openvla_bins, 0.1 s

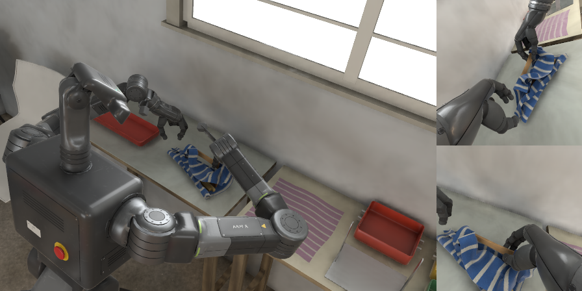R -6 64 1352, -40 57 72, 61 -42 67, 5, tips 15 39 124, 24 60 125, 6 57 125, -10 42 56, -22 42 51. L -165 -34 1411, -2 79 62, -99 8 -14, 35, tips 15 -22 125, 24 -72 126, 6 -72 125, -10 -41 65, -22 -39 59. Base. Camera 1757, 7 -77 -64

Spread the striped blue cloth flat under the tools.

128 128 128 128 128 128 0 128 128 128 128 128 128 128 128 128 128 128 128 128 128 128 130 126 125 128 139 136 95 128 128 128 128 128 128 128 128 128 128 128 128 128 128 128 128 128 128
